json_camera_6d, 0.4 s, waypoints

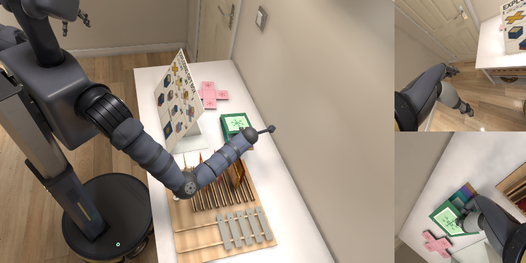R 203 -7 1218, -17 -53 83, 23 79 56, 0, tips 16 43 123, 18 58 127, 4 55 126, -10 40 62, -21 39 56. L -541 -460 1176, -6 63 78, -66 56 -50, 96, tips 15 12 123, 21 -106 124, 4 -106 125, -13 -107 122, -28 -104 102. Base. Camera 1002, 6 -63 -78
{"right": {"position": [0.203, -0.007, 1.218], "rotation": [0.958, -0.288, 0.007, 0.235, 0.794, 0.560], "gripper": 0.000, "thumb": [0.016, 0.043, 0.123], "index": [0.018, 0.058, 0.127], "middle": [0.004, 0.055, 0.126], "ring": [-0.010, 0.040, 0.062], "little": [-0.021, 0.039, 0.056]}, "left": {"position": [-0.541, -0.460, 1.176], "rotation": [0.746, 0.547, -0.380, -0.663, 0.556, -0.501], "gripper": 0.096, "thumb": [0.015, 0.012, 0.123], "index": [0.021, -0.106, 0.124], "middle": [0.004, -0.106, 0.125], "ring": [-0.013, -0.107, 0.122], "little": [-0.028, -0.104, 0.102]}, "base": [0.000, 0.000, 0.000]}

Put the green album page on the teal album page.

{"right": {"position": [0.203, -0.006, 1.220], "rotation": [0.958, -0.288, 0.006, 0.235, 0.794, 0.561], "gripper": 0.000, "thumb": [0.015, 0.053, 0.119], "index": [0.018, 0.051, 0.125], "middle": [0.005, 0.049, 0.123], "ring": [-0.010, 0.040, 0.062], "little": [-0.020, 0.039, 0.056]}, "left": {"position": [-0.542, -0.460, 1.176], "rotation": [0.746, 0.547, -0.380, -0.663, 0.556, -0.501], "gripper": 0.096, "thumb": [0.015, 0.012, 0.123], "index": [0.021, -0.106, 0.124], "middle": [0.004, -0.106, 0.125], "ring": [-0.013, -0.107, 0.122], "little": [-0.028, -0.104, 0.102]}, "base": [0.000, 0.000, 0.000]}
